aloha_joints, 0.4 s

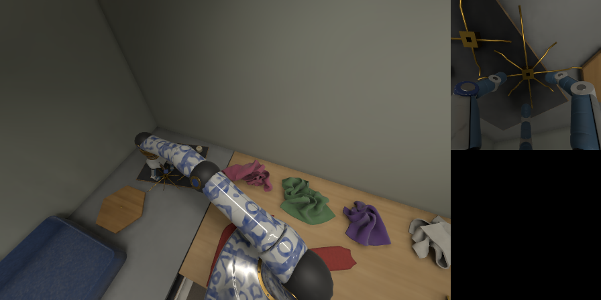R joints -63 77 31 30 -31 72 -45, 287 635 900, 3 6 -100, -55 83 4, 73, tips 0 -45 147, 39 22 147, -38 22 147. Torso joints 592. Base. Head 20 52. Camera 11 177 1609, 58 21 -79, 34 -94 0
[-1.098, 1.348, 0.533, 0.531, -0.548, 1.265, -0.783, 0.52, 0.000, -0.045, 0.147, 0.039, 0.022, 0.147, -0.038, 0.022, 0.147, 0.592, 0.000, 0.000, 0.000, 0.348, 0.908]

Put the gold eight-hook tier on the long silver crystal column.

[-1.097, 1.378, 0.524, 0.539, -0.550, 1.226, -0.772, 0.52, 0.000, -0.045, 0.147, 0.039, 0.023, 0.147, -0.039, 0.023, 0.147, 0.592, 0.000, 0.000, 0.000, 0.347, 0.908]
